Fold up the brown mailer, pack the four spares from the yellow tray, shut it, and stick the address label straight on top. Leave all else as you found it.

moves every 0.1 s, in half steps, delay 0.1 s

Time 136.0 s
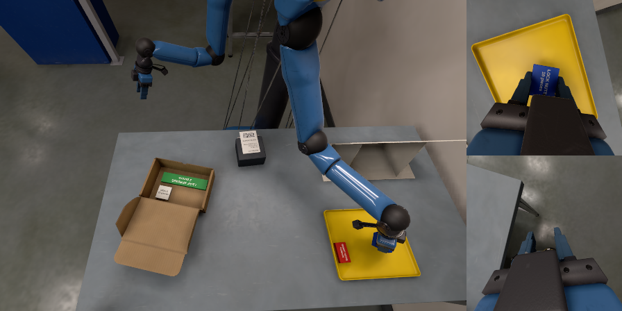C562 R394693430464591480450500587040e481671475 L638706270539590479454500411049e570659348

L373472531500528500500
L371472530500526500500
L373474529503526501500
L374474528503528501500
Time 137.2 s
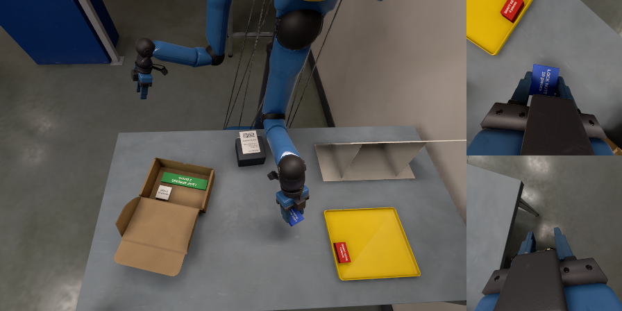C562 R394693430464591480450500587040e481671475 L549690291519590460410501457049e543672387

L369506530498528501500
L370508532498528501500
L368508533501528502500
L366508534501528502500
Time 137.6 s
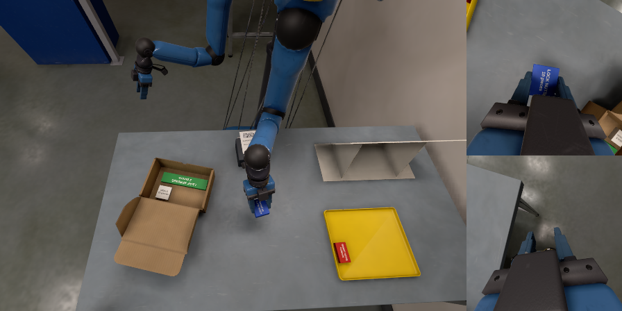C562 R394693430464591480450500587040e481671475 L521691298511589457403501477049e545672390

L366508534501528502500
L366508534501528502500
L367510531501528502500
L371510530501528502500
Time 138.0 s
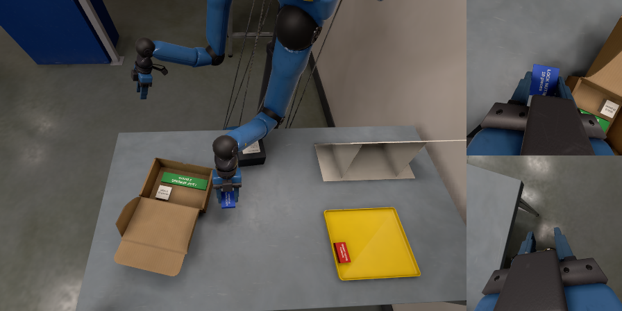C562 R394693430464591480450500587040e481671475 L495693305503590456400501495049e543672386

L384508526501526502500
L401504523501522502500
L425502518501516502500
L448502512500510500500
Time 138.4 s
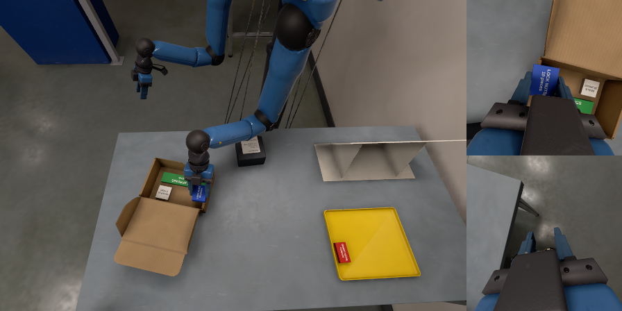C562 R394693430464591480450500587040e481671475 L470694311494590456401501514049e534671380

L475502507500506500500
hold
L500498500
hold
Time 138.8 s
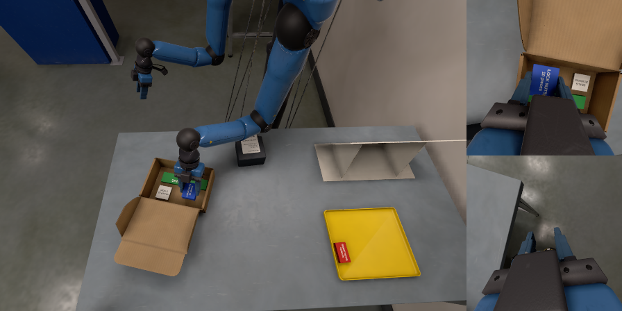C562 R394693430465591480450500587040e481671475 L463695313492590457402501519049e531671378

L500502500
L500520500
L501540497
L501558497
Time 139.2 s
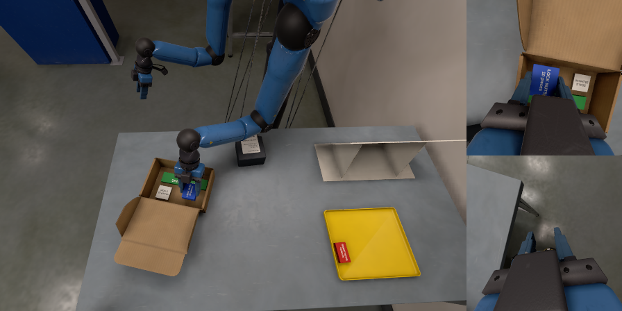C562 R394693430465591480450500587040e481671475 L463698312492590457402501519049e532671379

L500570500
L501564502
L501550502
L500540500
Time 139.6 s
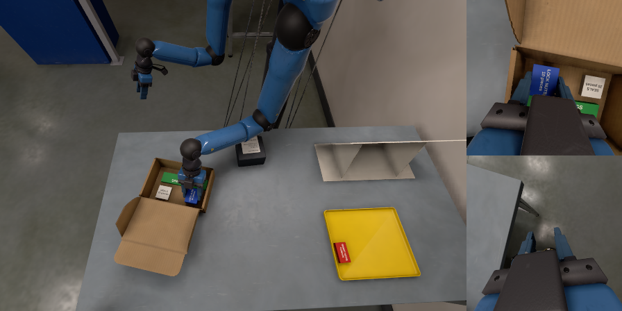C562 R394693430464591480450500587040e481671475 L463712312492590457402501519049e534671381

L500532500
L501518502
hold
hold
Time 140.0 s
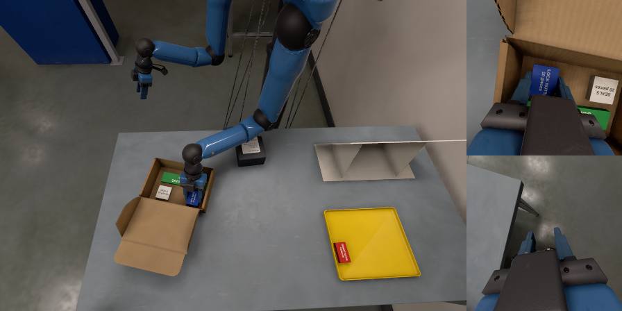C562 R394693430465591480450500587040e481671475 L463718312492590457402500519049e535671381

L500498500
L500500500500500500514
L500500500500500500511
hold
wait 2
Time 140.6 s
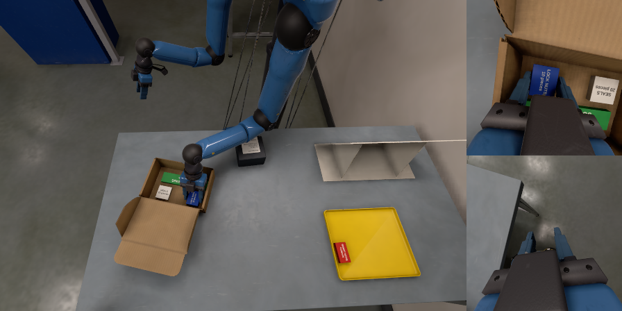C562 R394693430464591480450500587040e481671475 L463718312492590457402500519060e535671381

hold
L500496500
L500482500
L502464499
L502446499
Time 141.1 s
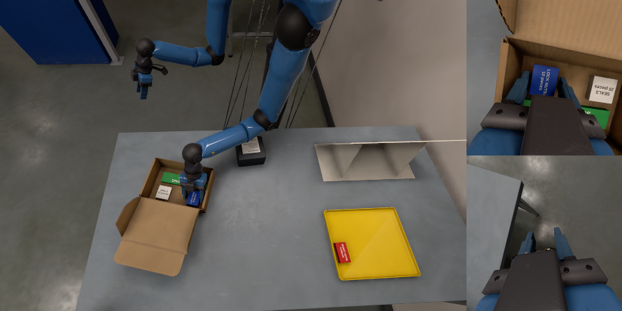C562 R394693430464591480450500587040e481671475 L463715312492590457402500519060e535671381

L499436498
L499430498
L507432497500498500497
L535456486504498500500
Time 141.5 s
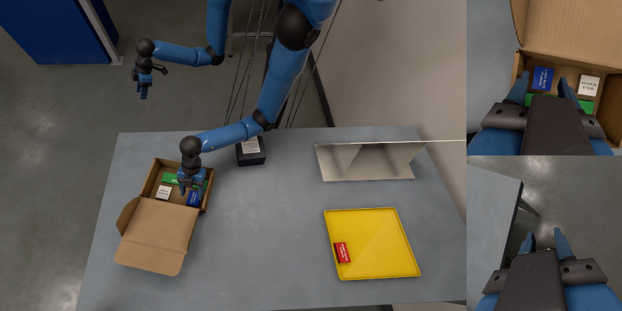C562 R394693430464591480450500587040e481671475 L463701312492590457402500519060e532671379

L570482475506496499490
L599492466508494499500
L614490462510494498495
L622490458511494500500
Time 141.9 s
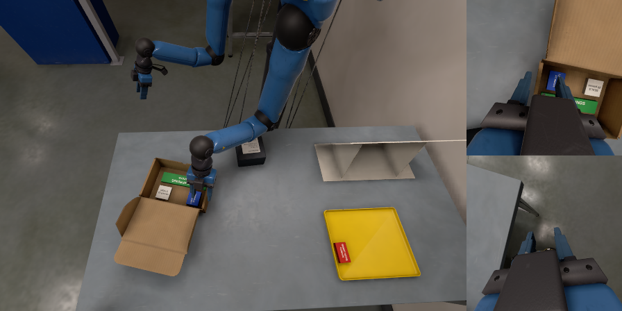C562 R394693430465591480450500587040e481671475 L480696306493592462401499516048e538671381

L622490458511494500496
L620490459510494498500
L620490459510494498496
L623490456510494498500
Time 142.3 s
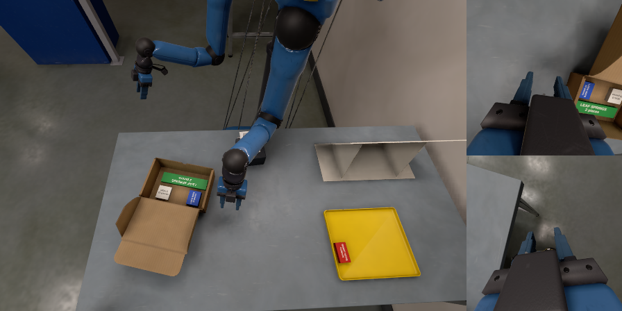C562 R394693430465591480450500587040e481671475 L507694297495595469401498512040e541671381

L624490455512494497496
L623496456512494497500
L623504456510494498496
L624514455510494498500
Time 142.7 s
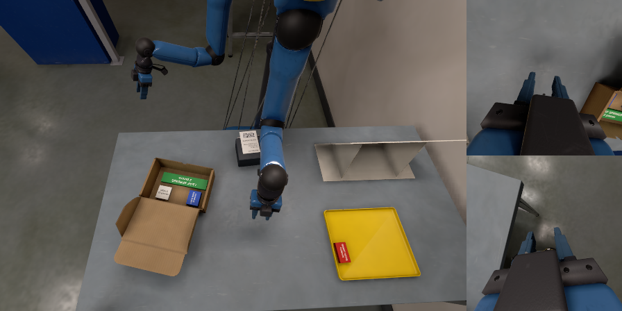C562 R394693430465591480450500587040e481671475 L531693289496597476400498508037e542671374

L623520456512494497496
L623522456512494497500
L623522456510494498496
L623522456509494496500
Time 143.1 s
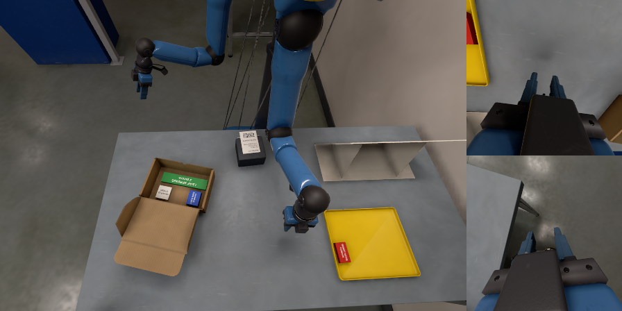C562 R394693430465591480450500587040e481671475 L562697278497599486400498503025e550667358

L621522457511494495496
L619522457512494497500
L616522456510494498497
L605518461508494499500
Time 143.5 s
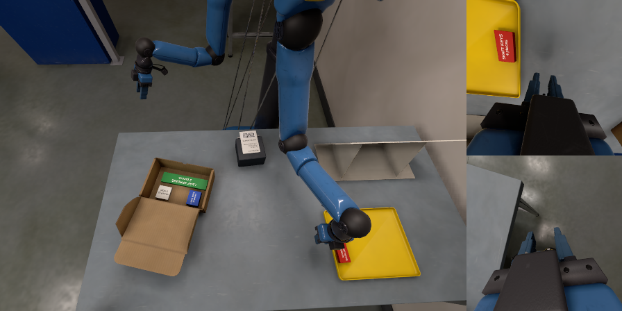C562 R394693430465591480450500587040e481671475 L588702269499600494400499499017e561658343

L589516469507496497500
L565512475505498498500
L545506482504498498500
L522502490
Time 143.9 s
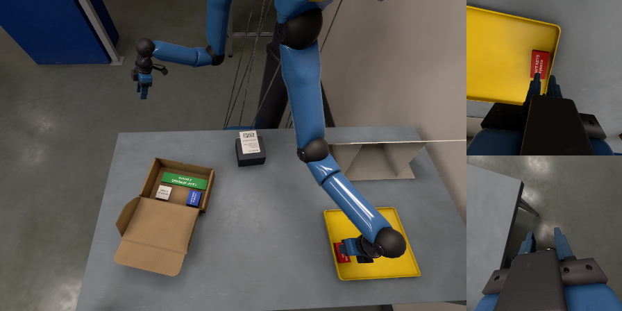C562 R394693430464591480450500587040e481671475 L606706263499600500400499496018e571649333

L505500498499500498503
hold
hold
hold
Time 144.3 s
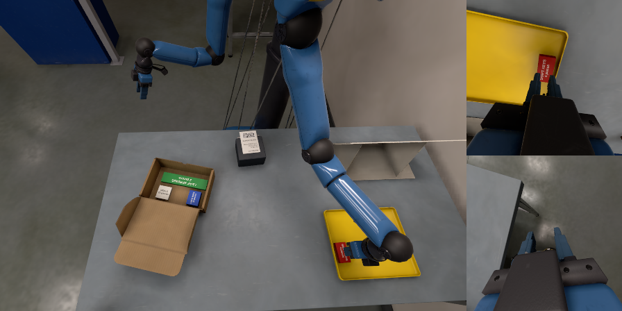C562 R394693430464591480450500587040e481671475 L607706262500600500400500496019e571649333

L500500500500500500495
hold
hold
L497518499500498500505
L496536500
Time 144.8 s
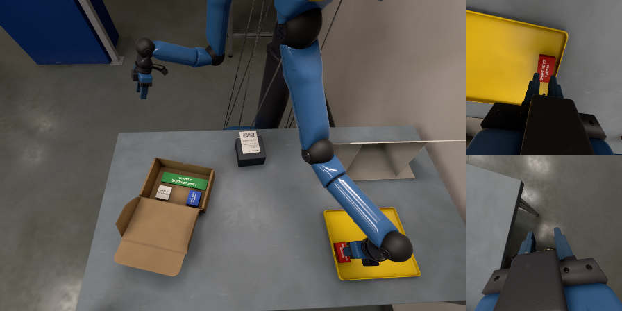C562 R394693430464591480450500587040e481671475 L607707262500600500400500496015e571649333

L497542497
L498540496
L499528498
L501516502
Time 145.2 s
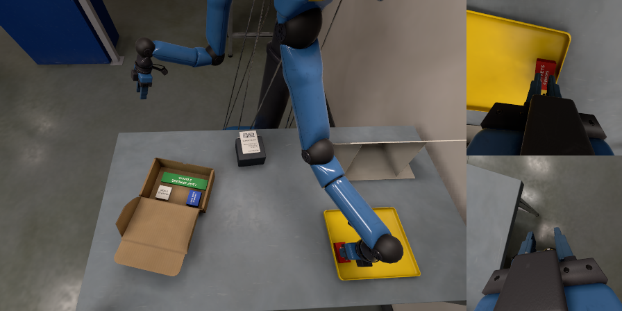C562 R394693430464591480450500587040e481671475 L607715261500600500400500495016e571648332

L512506501
L525504502
L528504503
L524502500
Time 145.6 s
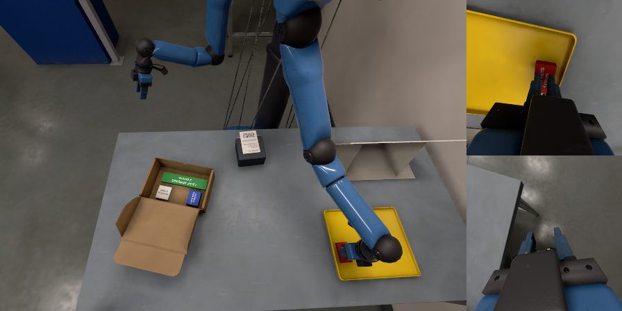C562 R394693430465591480450500587040e481671475 L610716262500600500400500495016e573646331

L515494500
L505480502
L500454500
L501436502
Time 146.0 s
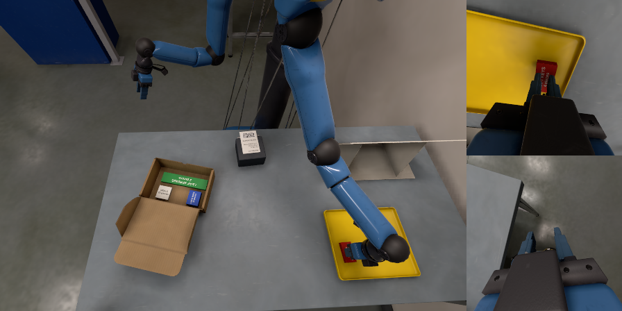C562 R394693430464591480450500587040e481671475 L613713262500600500400500495016e574647331

L501456502
L501486502
hold
hold
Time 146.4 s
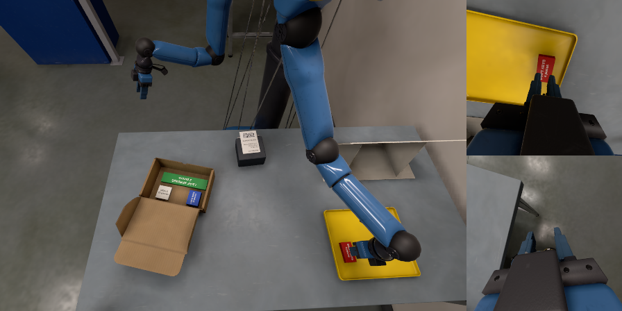C562 R394693430464591480450500587040e481671475 L613706262500600500400500495016e574647332

L499500498500500500540
L498500501
L498500501
hold
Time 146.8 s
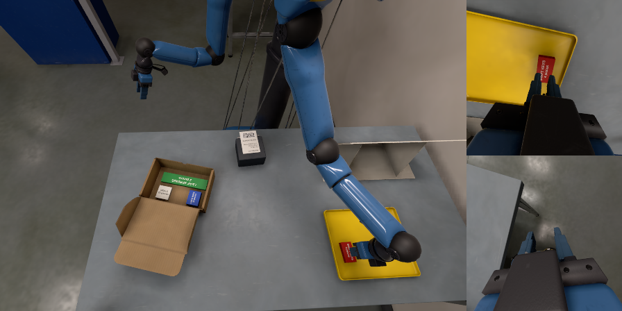C562 R394693430464591480450500587040e481671475 L612706262500600500400500495025e574647332

hold
hold
hold
hold
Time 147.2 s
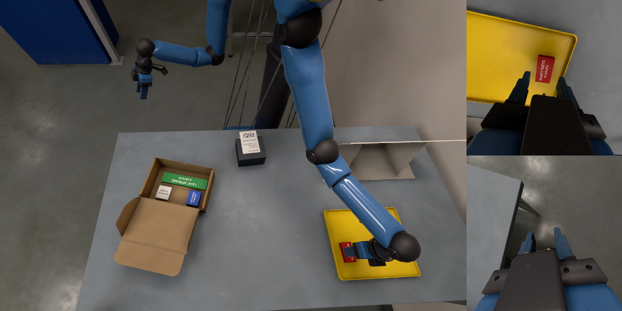C562 R394693430464591480450500587040e481671475 L612706262500600500400500495056e574647332

L500504500
L499512498500498500500
L499518498
L499520498500498500500
L497528499500496500500
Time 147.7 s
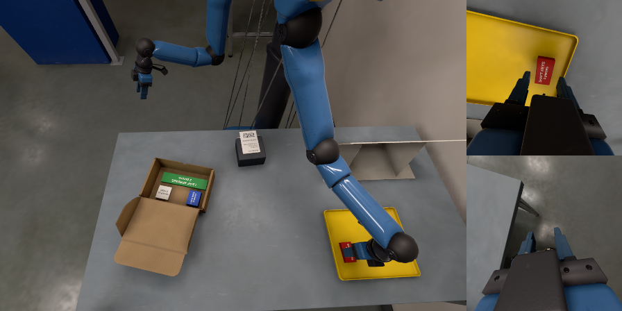C562 R394693430464591480450500587040e481671475 L612708262500600500400500494056e574646331

L497542497500496500500
L497546499
L500538500
L502524499
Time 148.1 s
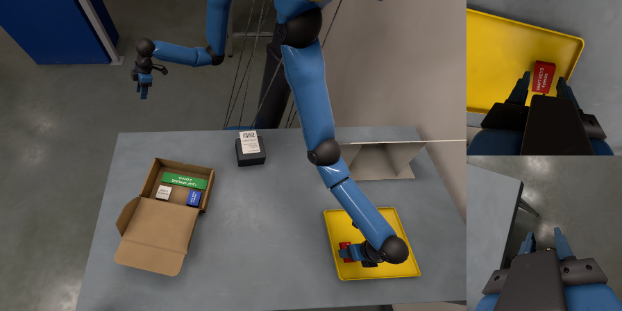C562 R394693430464591480450500587040e481671475 L612718261500600500400500492056e574645330

L500510500
hold
hold
L500500500500500500460
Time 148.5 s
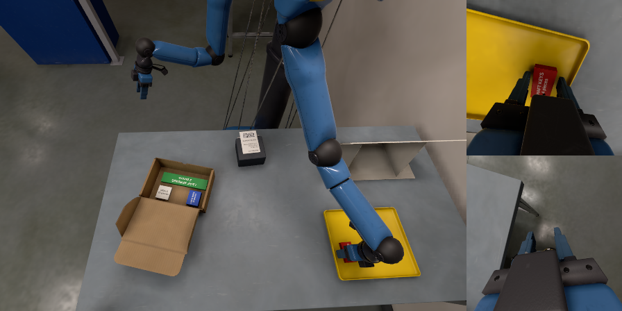C562 R394693430464591480450500587040e481671475 L612720261500600500400500492056e574645329

L500500500500500500460
L500498500500500500460
hold
L500500500500500500460
L500500500500500500460
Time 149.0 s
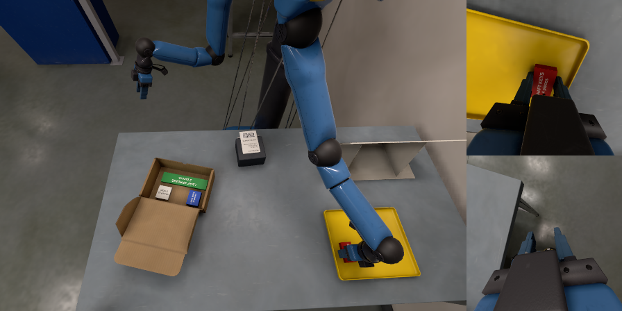C562 R394693430464591480450500587040e481671475 L612720261500600500400500492040e574644329

hold
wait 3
L500488500
L500474500
L500462500
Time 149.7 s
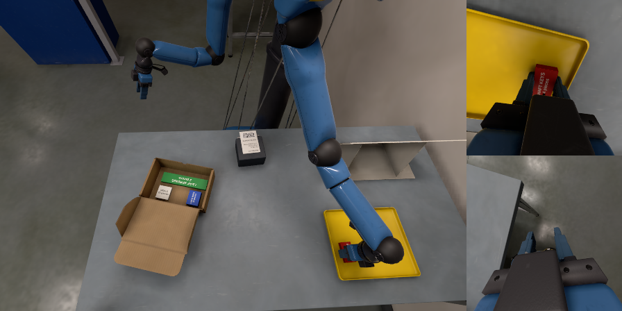C562 R394693430464591480450500587040e481671475 L612719261500600500400500492039e574645330

L496456502
L469460509
L439470521500502500500
L415470530498504501500
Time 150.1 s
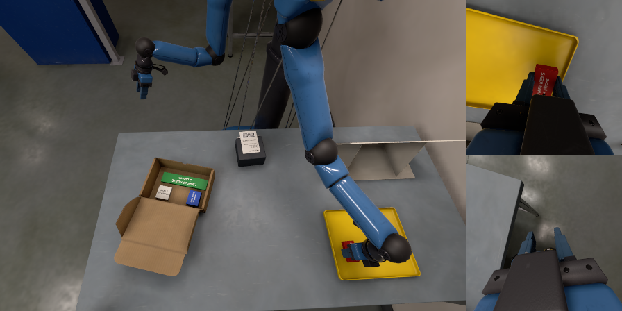C562 R394693430464591480450500587040e481671475 L607710262500600500400500492039e569651335

L396464536499506503500
L386460538501506502500
L384460539498506501500
L384460539491506500500
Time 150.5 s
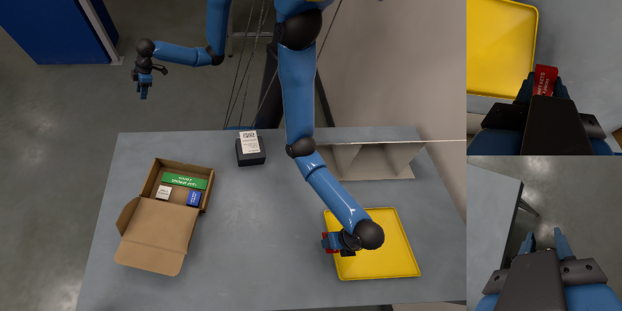C562 R394693430464591480450500587040e481671475 L584702270500600498400500496039e556661346

L384460539485504500500
L384460539480504500500
L383460537478506501500
L383460537480506505500
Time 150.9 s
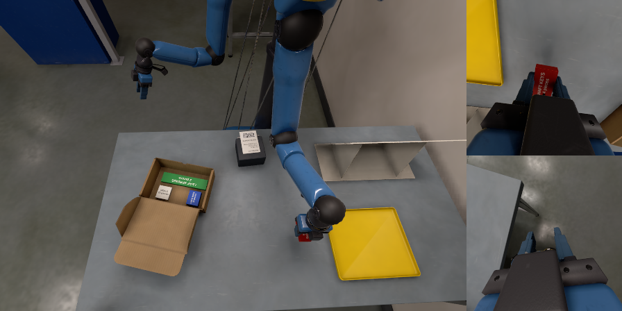C562 R394693430464591480450500587040e481671475 L559693279501599485400501500039e546668361

L385460536483506506500
L383466537486506508500
L379476539492506510500
L378494540498508510500
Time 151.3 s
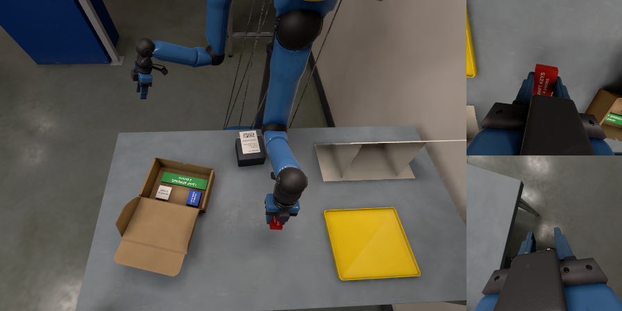C562 R394693430464591480450500587040e481671475 L533685287496596473400497504039e541670371

L379508539504508509500
L379516539508508507500
L379518539510508507500
L379520537511508504500
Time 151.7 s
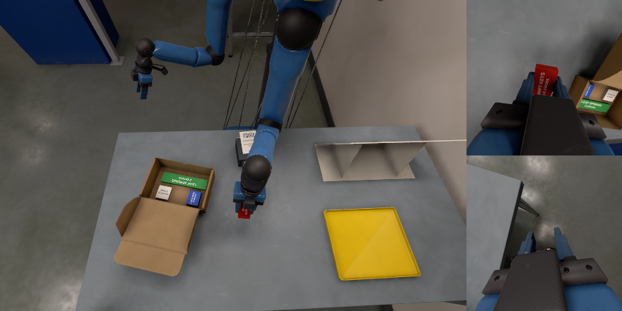C562 R394693430464591480450500587040e481671475 L506687296490597477401492510039e537671374

L379520537512506501500
L377518538512506501500
L378518540513508499500
L378518540514508496500
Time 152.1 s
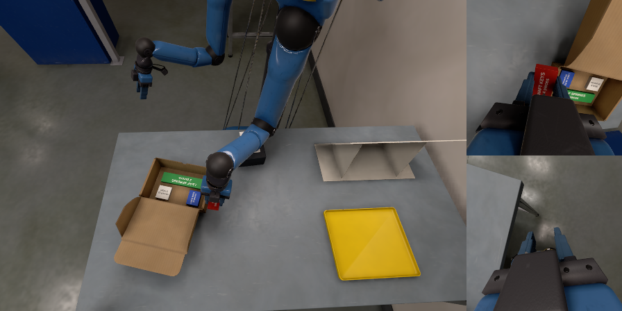C562 R394693430464591480450500587040e481671475 L479691304488598485401490514039e529669369

L382518540513506494500
L393516535510504493500
L410514529507504492500
L433510521505504496500
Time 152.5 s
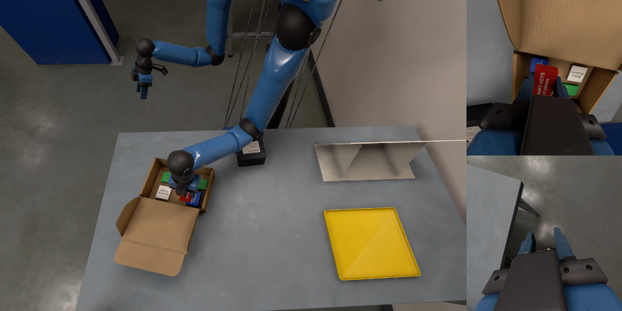C562 R394693430464591480450500587040e481671475 L458695312493600493402494517039e518666364

L456506513
L477502508
hold
hold
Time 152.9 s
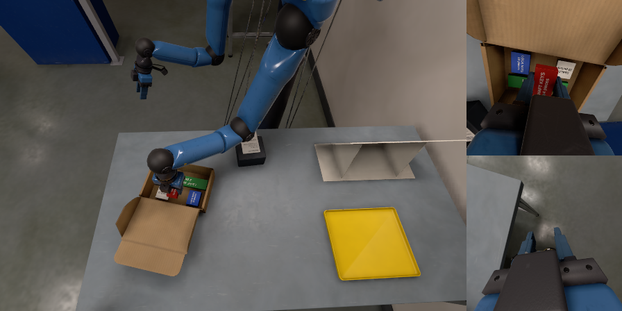C562 R394693430465591480450500587040e481671475 L447697315495600496402496519039e512663363

hold
L500520500504502494500
L501542502508502490500
L501560502506500493500
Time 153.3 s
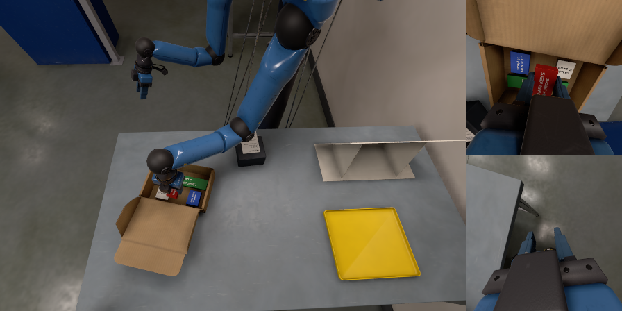C562 R394693430464591480450500587040e481671475 L447700315498600498402498519039e510662362

L502570499501500497500
L503564501
L501552502
L500540500
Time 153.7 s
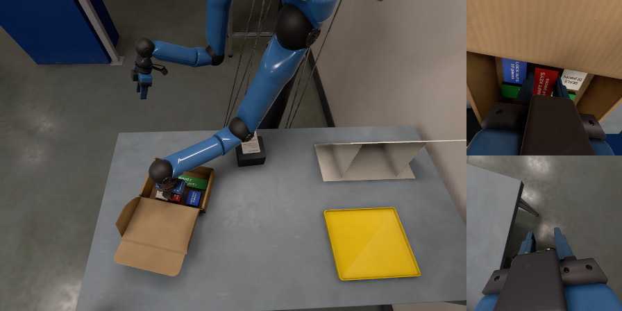C562 R394693430465591480450500587040e481671475 L447713315501600500402501519039e511663363

L500530500
L500516500
hold
L500500500
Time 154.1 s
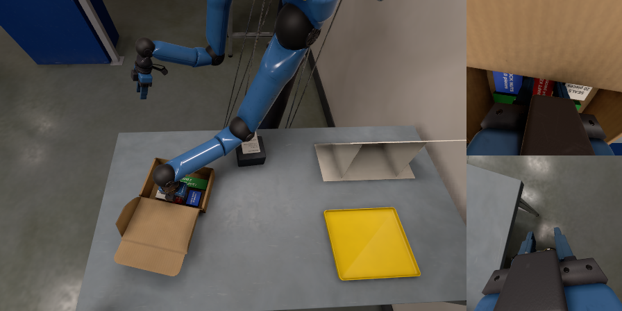C562 R394693430464591480450500587040e481671475 L447720315500600500402500519039e512663363

hold
R497498503497500499506 L500500500500500500514
R476486520481502493500 L500500500500500500511
R454472538462504489514 L500498500
R436462553449506484500 L500482500
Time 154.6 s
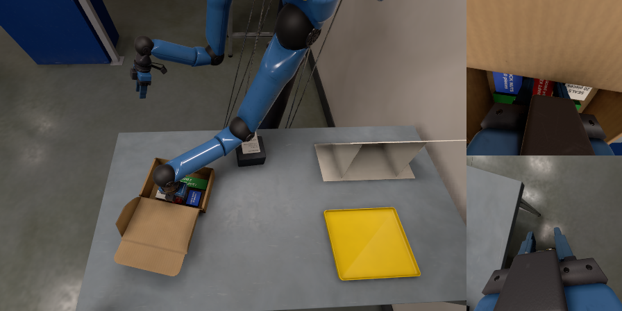C562 R392692432466591475451506587044e479671475 L447720315500600500402500519046e512663363

R428454563441506481509 L498462501
R422448570439506481500 L498446501
R422444570437506482508 L500432500
R422442570436506480500 L502426499500500500507
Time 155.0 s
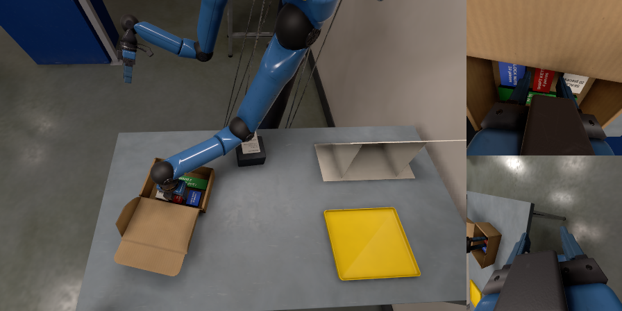C562 R374680447477572435460554574070e460667483 L447711315500600499402500519053e511662362

R423442572436506480508 L499424503500502500504
R421442573437508482500 L481430522498514510500
R421444573439508481506 L462436543494528520490
R430448569444506483500 L449430558490538526494
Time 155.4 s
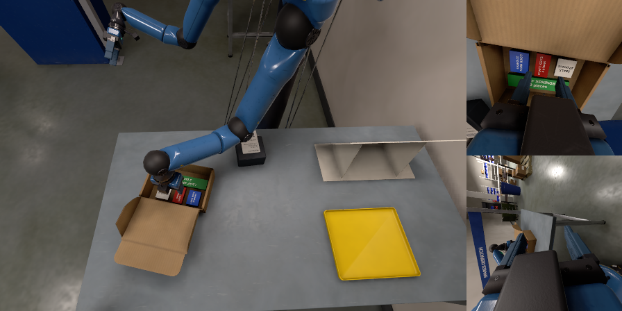C562 R357668463482536409474588540085e441656495 L444695318494600498404495527041e510663364

R441456559452506486503 L440420566489544529495
R455468542465504490500 L436414573491546528500
R468478527477502493500 L436414573493546527490
R484488514489502496500 L436414573493548527500
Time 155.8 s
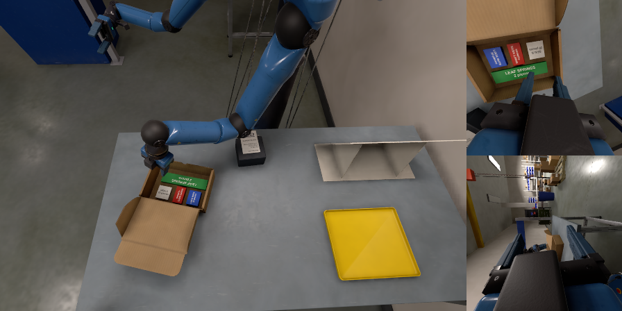C562 R345659474481508402483598512088e431647503 L433679332474597495418481554037e509663367

L435414575493548527495
L436412577494548525500
L438412576494548525495
L439412578493548523500
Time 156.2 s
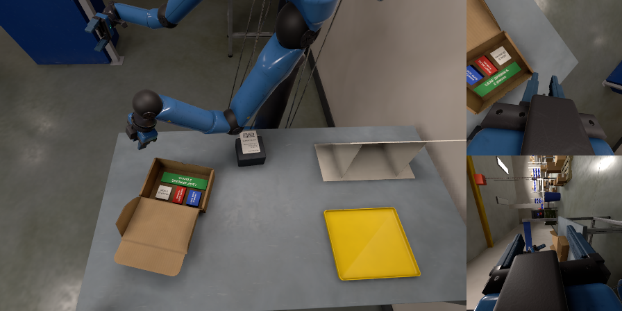C562 R343658476480504402485599507088e429644504 L417657351453588504453471583020e498658369

L439414578495548522494
L437412579494548520500
L439410578494548520495
L440410575494548520500
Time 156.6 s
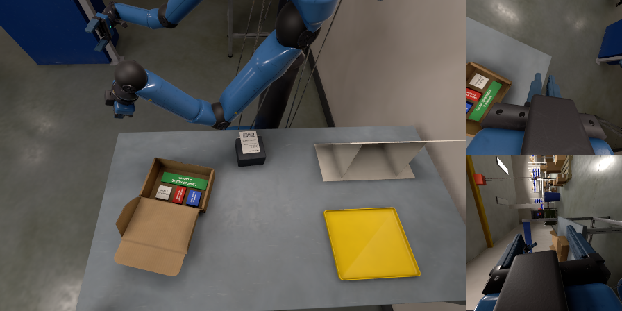C562 R343658476480504402485599507088e429644504 L404640366444581517486471595014e489652370

L441414573494548520500
L449424567494542520500
L459436556496534520500
L470452540498524516500
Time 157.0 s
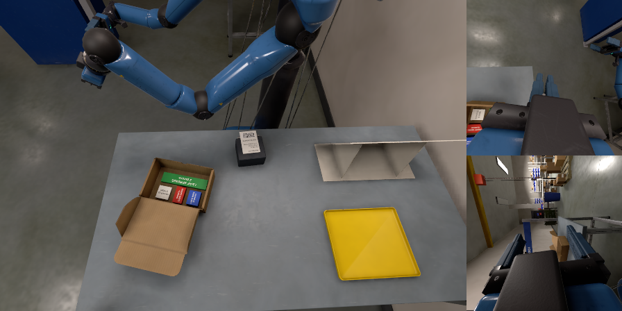C562 R343658476480504402485599507088e429644504 L390620384441573535528478593009e474638373

L481466526500516511503
L491482513500510504503
L497496503499502503503
L500500500501500502503
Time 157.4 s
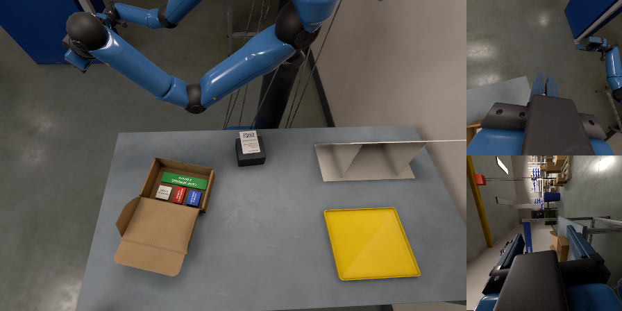C562 R343658476480504402485599507088e429644504 L387614389441570541540481590009e471635373

L502500499500500500503
L502500499500500500495
hold
hold
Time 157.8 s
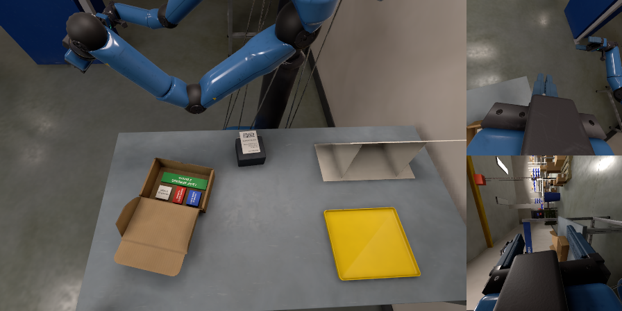C562 R343658476480504402485599507088e429644504 L387614389441569541540481590004e471635373

hold
B500498503
B500495509
B500492517
B499488523
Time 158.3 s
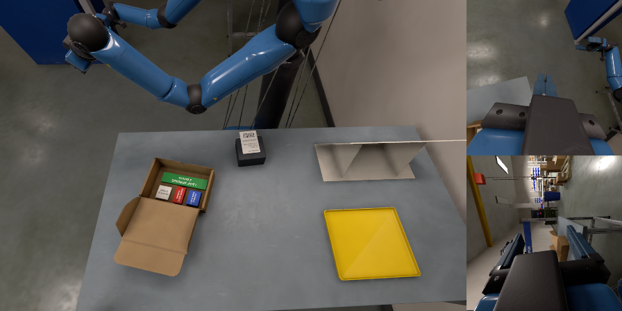C562 R342658473482504402485599507088e426644503 L387614387440569540538481591004e472635373

B499485529
B500482535
B500479542
B499476547
